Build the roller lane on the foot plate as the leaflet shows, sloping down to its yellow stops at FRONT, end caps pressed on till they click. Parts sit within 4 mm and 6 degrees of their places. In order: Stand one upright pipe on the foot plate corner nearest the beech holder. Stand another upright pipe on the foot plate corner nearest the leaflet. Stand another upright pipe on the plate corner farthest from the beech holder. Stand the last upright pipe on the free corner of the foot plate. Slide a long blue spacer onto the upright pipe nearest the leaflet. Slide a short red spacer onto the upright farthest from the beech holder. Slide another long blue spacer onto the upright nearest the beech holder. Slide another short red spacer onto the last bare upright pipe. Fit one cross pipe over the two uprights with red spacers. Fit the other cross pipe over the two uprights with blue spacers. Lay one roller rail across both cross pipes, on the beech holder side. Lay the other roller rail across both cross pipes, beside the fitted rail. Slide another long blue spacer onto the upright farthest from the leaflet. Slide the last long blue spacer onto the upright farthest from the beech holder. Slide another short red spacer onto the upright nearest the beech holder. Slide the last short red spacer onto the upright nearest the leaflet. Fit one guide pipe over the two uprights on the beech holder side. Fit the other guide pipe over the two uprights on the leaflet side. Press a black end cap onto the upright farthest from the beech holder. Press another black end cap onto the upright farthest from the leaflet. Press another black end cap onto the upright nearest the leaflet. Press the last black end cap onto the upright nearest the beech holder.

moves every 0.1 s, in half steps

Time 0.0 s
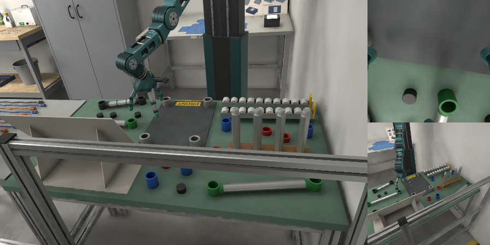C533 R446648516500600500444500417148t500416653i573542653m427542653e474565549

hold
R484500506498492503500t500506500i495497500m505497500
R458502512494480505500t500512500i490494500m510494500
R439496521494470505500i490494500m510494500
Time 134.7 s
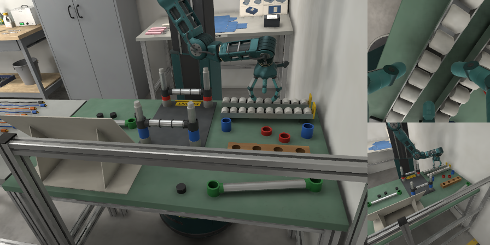C533 R570648512500600500474500404070t500457653i538522653m463521652e508592529

R499554502
R499544502
R500524500
hold
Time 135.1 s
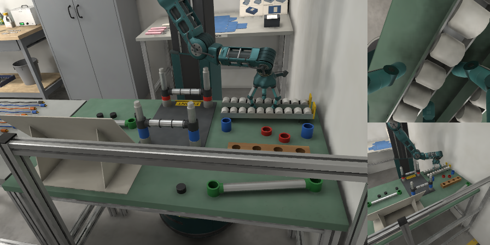C533 R569657512500600500474500404070t500457653i538522653m463521652e509592529

hold
Rt500503500i497498500m502499500
Rt500505500i495497500m504498500
Rt500505500
Rt500505500i495497500m504498500
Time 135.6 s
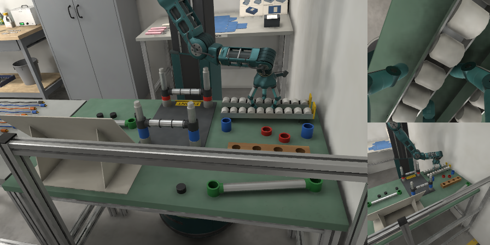C533 R570657512500600500474500404062t500461653i534520653m466520652e509592529

Rt500505500i495497500m504498500
Rt500505500i495497500m504498500
Rt500505500i495497500m504498500
Rt500505500i499500500m504498500
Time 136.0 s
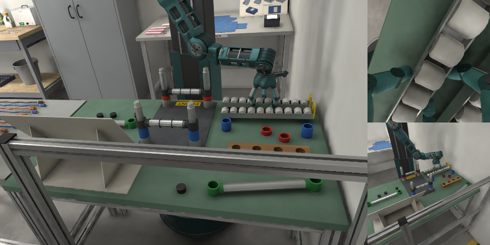C533 R570657512500600500474500404052t500466653i529517653m469518652e509592529

Rt500501500m504498500
Rm504497500
Rm505497500
hold
Rm505497499
Rm506497499
hold
Rm506497499
Rt500508497i491495497m508495496
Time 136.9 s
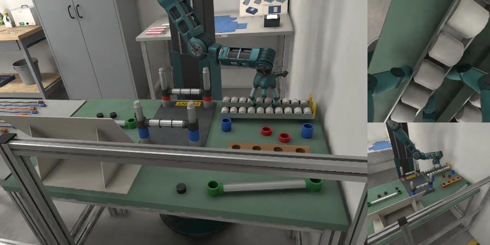C533 R569657512500600500474500403049t500465653i529517653m474515653e509592529

Rt500515495i483490494m516491493
Rt500521492i477487489m522487488
R500500500i483490492m520488490
Ri487492494m516490492
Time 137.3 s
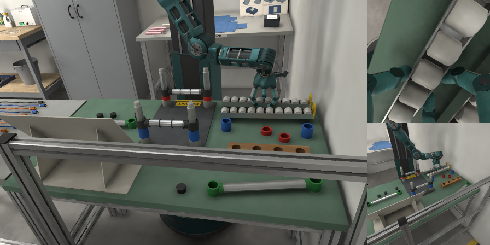C533 R569657512500600500474500403037t500465653i520512649m481511650e509592529

Ri491494496m513491494
Ri491493496m512491494
R500496500i491493496m512490494
R500472500i492492496m512489494
R497444501i492492496m511489494
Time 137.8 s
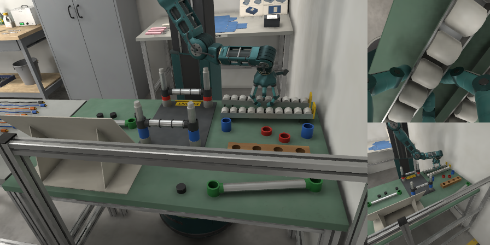C533 R570653512500600500474500404037t500465653i520512650m481511651e508592529

R491428499498500499500i492491495m511488493
R483426496498504499500i492491495m511488493
R480428486499514494500i493490495m510487493
R478436472498526489500i493490496m510487493
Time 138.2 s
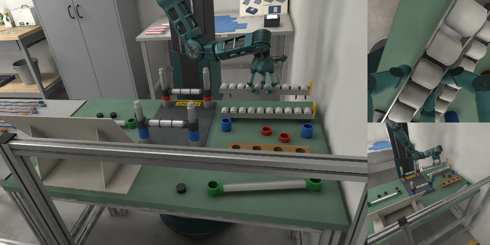C533 R566638510503600499467500406037t500465653i520512650m481511651e505593529

R468452444498536492500i494489496m510486493
R461464419499538497500i494489496m509486493
R470482403502532504500i494489496m509486493
R486496400503522509500i495489496m509485493
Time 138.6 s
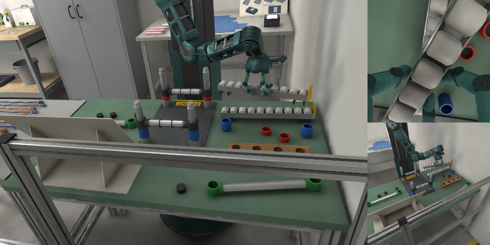C533 R560632496505600498447501415037t500465653i520512650m481511651e501594524

R499504414503512509500i495489496m508485493
R501504428501506506500i496489496m508485494
R495502426i496489497m507485494
R486498418500502500500i496489497m507485494
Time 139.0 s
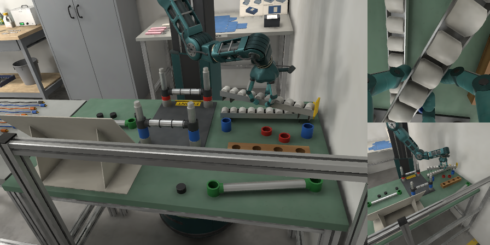C533 R559633476500600500442500419037t500465653i520512650m481511651e506586513

R482494424500504500500t500523492i497488497m507484494
R483492444500504500500i497488497m507484494
R491494472i497488496m507485494
Ri497487496m507485494
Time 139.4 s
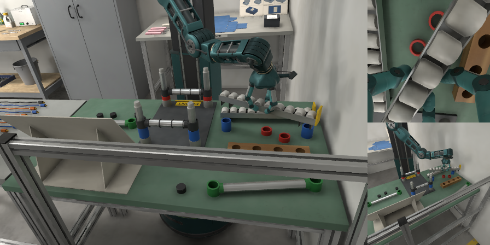C533 R557633466500600500440500420037t500465653i520512650m481511651e507581504

R499496502i498487496m506485494
Ri498487497m506485495
Ri498487497m506485495
Ri498487497m507485494 B495500494
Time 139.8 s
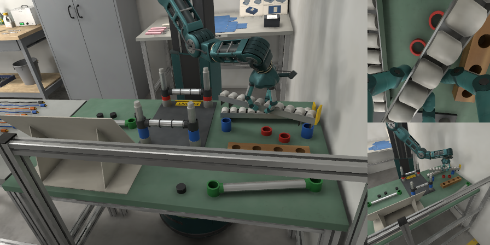C533 R556632466500600500440500420037t500465653i520512650m481511651e507581504

Ri498487497m507485495 B487500484
Rt500523491i498487497m507485494 B477501472
Ri498487497m507485494 B467501461
R503496507i498487497m507485494 B458502452
